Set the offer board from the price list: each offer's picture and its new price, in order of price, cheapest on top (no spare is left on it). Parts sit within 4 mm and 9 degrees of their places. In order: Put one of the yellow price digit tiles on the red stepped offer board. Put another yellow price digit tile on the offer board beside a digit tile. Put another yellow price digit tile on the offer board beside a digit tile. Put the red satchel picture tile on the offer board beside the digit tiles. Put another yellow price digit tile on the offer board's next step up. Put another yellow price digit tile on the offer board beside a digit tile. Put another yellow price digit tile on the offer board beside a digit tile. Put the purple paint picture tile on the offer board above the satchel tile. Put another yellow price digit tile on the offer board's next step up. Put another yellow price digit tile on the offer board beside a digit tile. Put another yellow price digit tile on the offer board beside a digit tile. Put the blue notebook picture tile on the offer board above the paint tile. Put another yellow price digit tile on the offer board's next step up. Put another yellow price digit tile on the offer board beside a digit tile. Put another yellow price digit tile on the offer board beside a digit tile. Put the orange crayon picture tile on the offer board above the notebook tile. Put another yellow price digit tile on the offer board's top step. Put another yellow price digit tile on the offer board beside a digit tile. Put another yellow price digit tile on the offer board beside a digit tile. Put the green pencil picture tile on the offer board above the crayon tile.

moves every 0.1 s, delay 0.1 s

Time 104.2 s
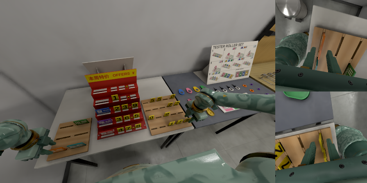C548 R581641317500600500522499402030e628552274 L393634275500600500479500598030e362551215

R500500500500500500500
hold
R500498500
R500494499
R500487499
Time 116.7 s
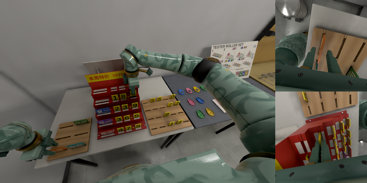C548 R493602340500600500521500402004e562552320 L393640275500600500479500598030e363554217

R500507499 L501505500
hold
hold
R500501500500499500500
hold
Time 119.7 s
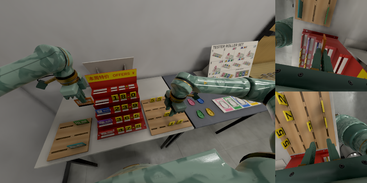C548 R547621314500600500522500402030e617558291 L439592321500600499479501598004e387548275

R517530491 L524518523
R508522495 L513519513
R503514498 L505515505
R500506499 L501508501
R500502499
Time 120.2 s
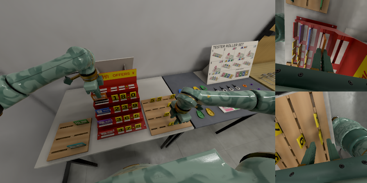C548 R553634311500600500522500402030e619560287 L448600329500600500479500598004e395553280

hold
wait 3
R500499500
R499499500 L499500500
hold
hold
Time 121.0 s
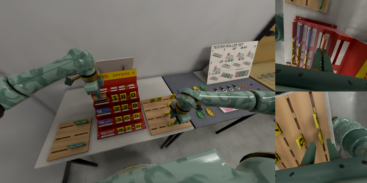C548 R553634311500600500522500402030e619561287 L448600330501600500479500598004e395553280

hold
R501508500500501500500 L501504499
R501515501 L501508498499499501500
R501517501 L501510499
R500514500 L500510500500500500500
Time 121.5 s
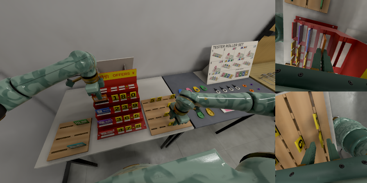C548 R553639311500600500521499402030e618563287 L448603329500600499478501598004e395554280

R500509499 L500509499
R500504499 L500507499
hold
R500500500 L500501499
hold
hold
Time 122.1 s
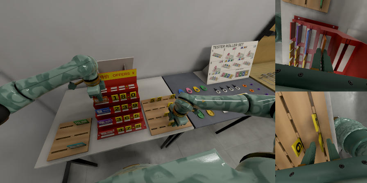C548 R553642311500600500521500402030e618564287 L448606329500600500478500598004e395556280

R500500500500500500470 L500501500500500500514
L500501500500500500509
hold
L500499499
R500499499
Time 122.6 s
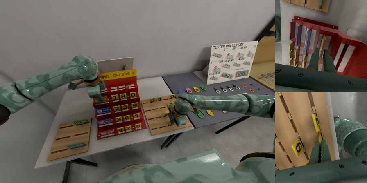C548 R553642311500600500521500402004e618564287 L448606330500600500478500598013e395557280

R500494499 L500497499
R500487500 L500494500
R497478501 L500489500
R492470503 L500484500
R482464507e490490517 L497482498
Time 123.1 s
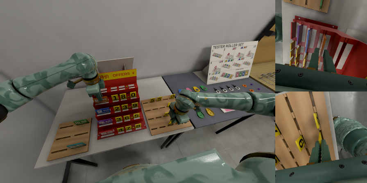C548 R553635311500600500521500402004e619562287 L448603329500600500478500598013e395555280

R472462510 L494482497
R465463513 L488484495
R462466514 L482486492
R461468515 L476492489
R460469515 L473499488500500500517
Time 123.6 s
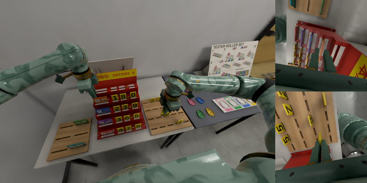C548 R534613319500600499521499402004e604557303 L440594326500600500479500598013e388548276

R459470516 L472508488
R459471516 L471514488
R459471516501500500500 L472519488
R458471515 L475523488
R457472516 L477526489
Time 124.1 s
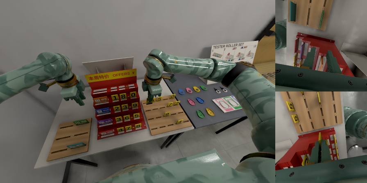C548 R514599326500600499521499402004e587552314 L427601321500600500478500598030e380552267

R457473517 L479527490
R458473517 L481528491
R457474516 L482530491
R456476517501499500500 L483531492e496518483
R455480518 L485531493
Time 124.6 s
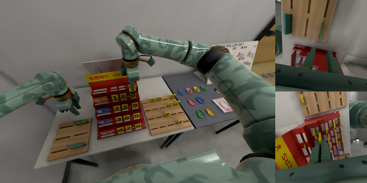C548 R490584335501600499521499402004e563542321 L416617316500600500478500598030e375560257

R453488518 L487529494
R454497518 L490527495
R460508516 L493523497
R469517513 L496519498
R483519507 L499512499
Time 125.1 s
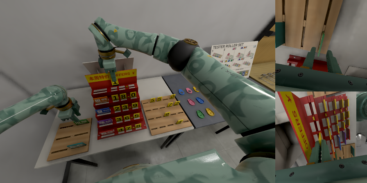C548 R467582344501600499522498402004e535536317 L411632314500600500478500598030e375568251

R494515504 L500507499
R499508502
hold
hold
hold
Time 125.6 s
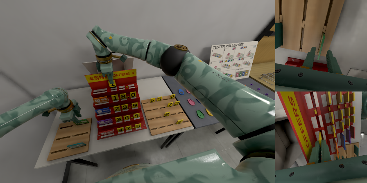C548 R464587346501600500522500402004e529539315 L410635314500600500478500598030e375570250

hold
R502501500 L501499500
hold
hold
hold
R500503498500500501500
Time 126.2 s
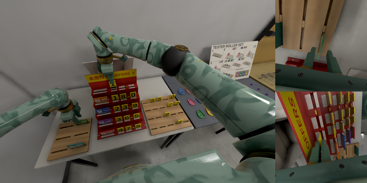C548 R464588346501600500522500402004e529539316 L410635314500600500478500598030e375570251

R501507497500501501500
R501510498
R501510499
R500509499
R500507499
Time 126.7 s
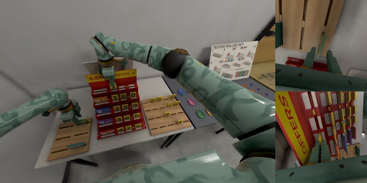C548 R464592345500600500521500402004e531542316 L410635314500600500478500598030e375570251

R500504500
hold
L501500500
hold
R501501500500500500514
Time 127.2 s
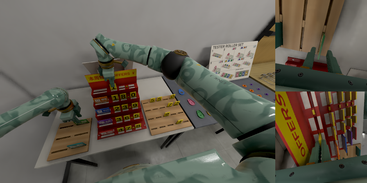C548 R464594345500600500521500402004e530543316 L411635314500600500478500598030e375570251

R501501500500500500509
hold
R500499499
R500498499
R500493499
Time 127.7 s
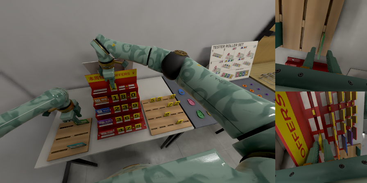C548 R464594345500600500521500402013e531544316 L411635314500600500478500598030e375570251

R501487500
R503480500
R508475500
R521474500
R535478501
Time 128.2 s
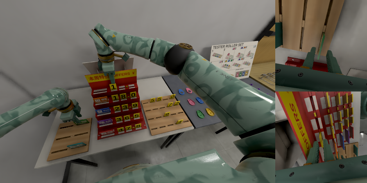C548 R467584345499600500521500402013e532539317 L411635314500600500478500598030e375570251

R547488501
R553498501
R554509501
R552515502499500499517
R551520502e548516497
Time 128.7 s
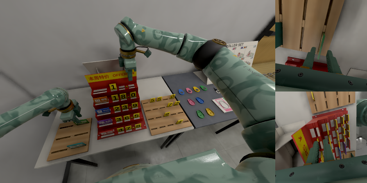C548 R492582346499600500521501402013e557537321 L411635314500600500478500598030e375570251

R550523502e546518494
R549524501
R550524502
R549524502
R549525502
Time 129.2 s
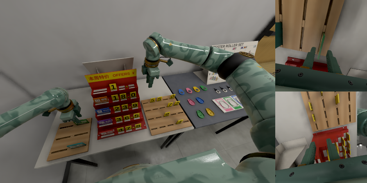C548 R521596348500600500521500402030e586547315 L411635314500600500478500598030e375570251

R548525502
R547524502
R547525501
R547525501
R547526502
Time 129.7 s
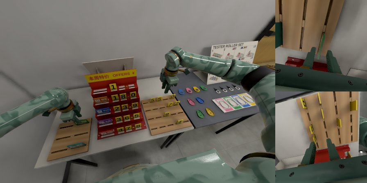C548 R545609349500600500521500402030e602551307 L411635314500600500478500598030e375570251

R546527502
R545529502
R542531501
R534532501
R524530501
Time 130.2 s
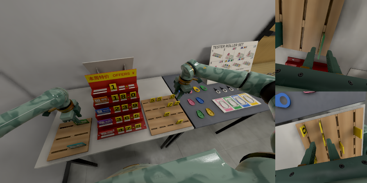C548 R570627350500600499521499402030e614556295 L410635314500600500478500598030e375570251

R513523500
R505516500
R501508500
hold
hold
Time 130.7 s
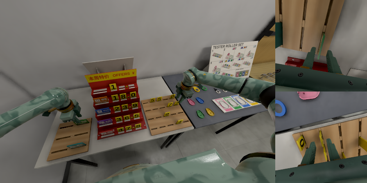C548 R574634350500600500521500402030e614559294 L411635314500600500478500598030e375570251

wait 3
R499499499
hold
hold
R500499500
hold
R500501500
R500506500500499500500
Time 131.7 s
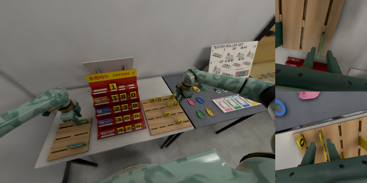C548 R574634350500600500521500402030e614559294 L411635314500600500478500598030e375570251

R500512499
R500514499
R500513500
R500509500
R500505499
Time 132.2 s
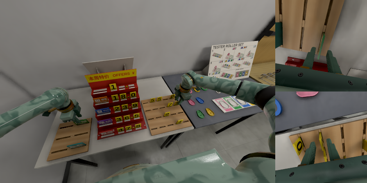C548 R573641350500600499522499402030e613562294 L411635314500600500478500598030e375570251

hold
R500500500
R500500500500500500470
hold
hold
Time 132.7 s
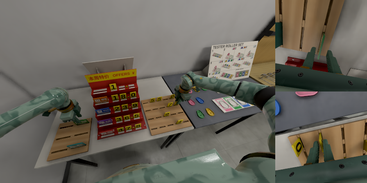C548 R574641350500600500522499402004e613562294 L411635314500600500478500598030e375570251

hold
R500498500
R500493500
R500487500
R499476500
R496466499
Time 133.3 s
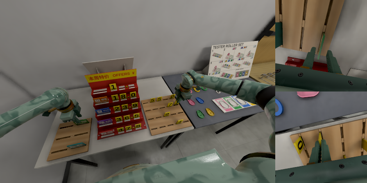C548 R573637350500600500522500402004e613561294 L411635314500600500478500598030e375570251

R488459499
R478456500
R468459500
R460463500
R456467500
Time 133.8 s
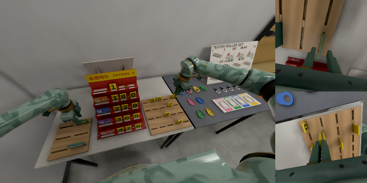C548 R560614350500600500522500402004e611553299 L411635314500600500478500598030e375570251

R454469499
R454470499
R454471499500500500500
R453472498
R453473498
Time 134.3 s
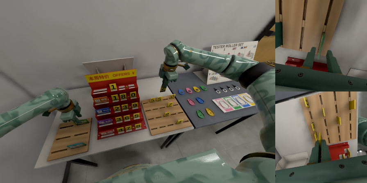C548 R537599350500600500522500402004e599549309 L411635314500600500478500598030e375570251

R453473498
R452474498
R451476498
R450477498
R449479498
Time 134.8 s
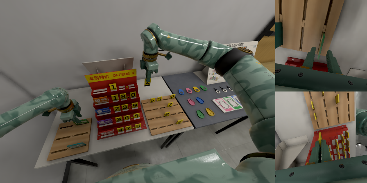C548 R508584349501600499522499402004e573540319 L411635314500600500478500598030e375570251

R448483498501500500500
R447490498
R448498498
R456509498
R466518498
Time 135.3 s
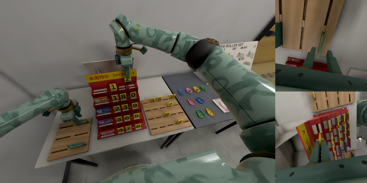C548 R483580348501600499522499402004e551536321 L411635314500600500478500598030e375570251

R480519499
R491515500
R498508500
hold
R501500500
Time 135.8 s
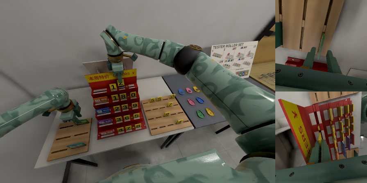C548 R475588348501600500522500402004e541541319 L411635314500600500478500598030e375570251

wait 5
R501500500
hold
hold
hold
R500503499500501501500
R500508499
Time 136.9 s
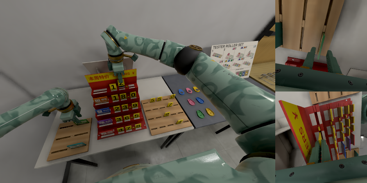C548 R476588348501600500522500402004e542541319 L411635314500600500478500598030e375570251

R500510499
R500510499
R500509499
R500507500
hold
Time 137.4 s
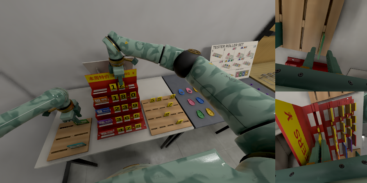C548 R476593348500600500521500402004e542544319 L411635314500600500478500598030e375570251

hold
R501501499500500500515
R501501499500500500509
hold
R500499500
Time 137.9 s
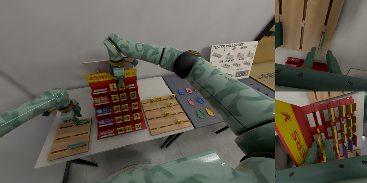C548 R476594348500600500521500402013e542545319 L411635314500600500478500598030e375570251

R500498500
R500493499
R501486499
R504478500
R510472500
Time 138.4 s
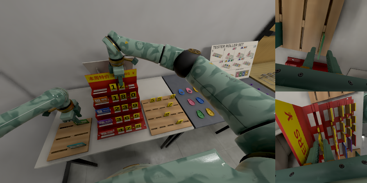C548 R476590348500600500521500402013e543541320 L411635314500600500478500598030e375570251

R525473501
R540480503
R551493505
R554507506500500500517
R552520507
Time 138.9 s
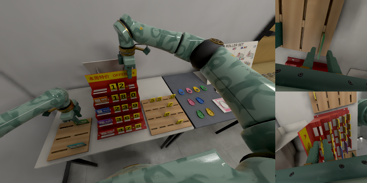C548 R494581350499600500521501402013e563538321 L411635314500600500478500598030e375570251

R549529508499500499500
R544537509
R538542509
R533546507
R528548506
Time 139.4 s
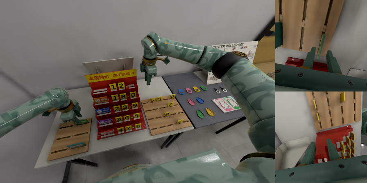C548 R518599354500600500521500402030e581549317 L411635314500600500478500598030e375570251

R523551506
R519552505
R514549503500499500500
R509543502
R504531501
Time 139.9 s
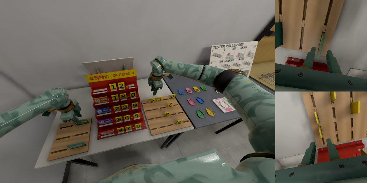C548 R528624357500600499521499402030e585560313 L411635314500600500478500598030e375570251

R501519500
R500509499
hold
hold
hold
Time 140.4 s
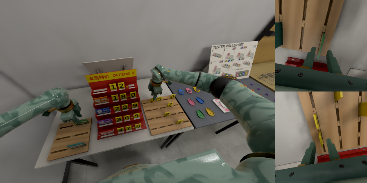C548 R529634357500600499522499402030e584565312 L411635314500600500478500598030e375570251

hold
R499507500
R499514501
R499516500
R499514499
R500509499
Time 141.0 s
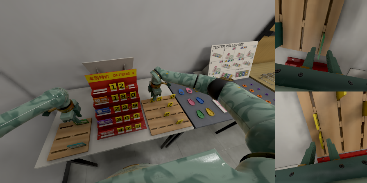C548 R529639357500600499522499402030e582569312 L411635314500600500478500598030e375570251

R500505500
hold
hold
R500499499501500500470
hold
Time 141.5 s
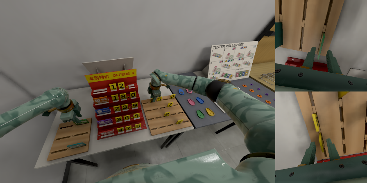C548 R529642357500600500522499402030e582569311 L411635314500600500478500598030e375570251

hold
hold
R500499500
R500494500
R500486500
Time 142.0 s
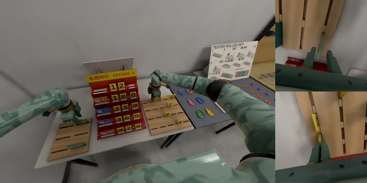C548 R529641357500600500522500402004e582569311 L411635314500600500478500598030e375570251

R499474499
R498464499
R494454498
R489448497
R484447496
